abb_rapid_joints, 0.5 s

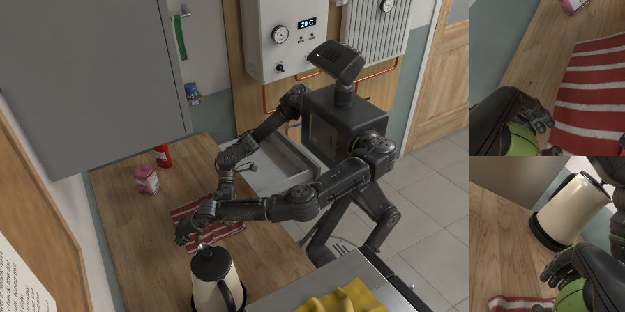R joints 42 21 -41 102 54 -67 -9, 504 11 977, 14 22 -97, 49 83 26, 30, tips 15 24 124, 21 69 125, 4 69 126, -13 70 122, -28 72 110. L joints 86 9 -100 46 105 -44 -17, 661 7 957, 0 0 -100, -66 75 0, 24, tips 15 -27 124, 21 -66 126, 4 -66 125, -12 -67 121, -28 -69 109. Torso joints 469. Base. Camera 802 875 2002, -29 -73 -62, -90 43 -9
T_ROB_R: MoveAbsJ [41.9,20.7,-40.7,102.3,54.0,-66.6,-9.4], vmax, fine, tool0;
T_ROB_R: g_MoveTo 30.4;
T_ROB_R: Set_thumb [14.8,23.8,124.4];
T_ROB_R: Set_index [20.7,69.3,125.2];
T_ROB_R: Set_middle [3.8,69.2,125.5];
T_ROB_R: Set_ring [-12.7,70.3,121.8];
T_ROB_R: Set_little [-27.6,72.1,109.6];
T_ROB_L: MoveAbsJ [86.4,9.5,-100.0,46.2,105.1,-43.9,-17.0], vmax, fine, tool0;
T_ROB_L: g_MoveTo 23.8;
T_ROB_L: Set_thumb [15.3,-27.3,124.5];
T_ROB_L: Set_index [20.9,-66.1,125.8];
T_ROB_L: Set_middle [4.1,-66.2,125.2];
T_ROB_L: Set_ring [-12.1,-67.4,121.2];
T_ROB_L: Set_little [-27.7,-69.3,109.3];
Set_torso [469.1];
Set_base [0.0,0.0,0.0];

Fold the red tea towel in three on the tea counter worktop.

T_ROB_R: MoveAbsJ [39.2,19.0,-42.8,98.9,52.0,-62.3,-12.0], vmax, fine, tool0;
T_ROB_R: Set_thumb [14.8,23.4,124.4];
T_ROB_R: Set_index [20.7,69.4,125.2];
T_ROB_R: Set_middle [3.8,69.4,125.6];
T_ROB_R: Set_little [-27.6,71.9,109.6];
T_ROB_L: MoveAbsJ [81.9,6.2,-95.9,37.2,107.6,-44.7,-28.3], vmax, fine, tool0;
T_ROB_L: g_MoveTo 23.9;
T_ROB_L: Set_thumb [15.4,-26.9,124.6];
T_ROB_L: Set_index [20.8,-66.3,125.9];
T_ROB_L: Set_middle [4.1,-66.1,125.2];
T_ROB_L: Set_ring [-12.1,-67.8,121.2];
T_ROB_L: Set_little [-27.6,-69.3,109.3];
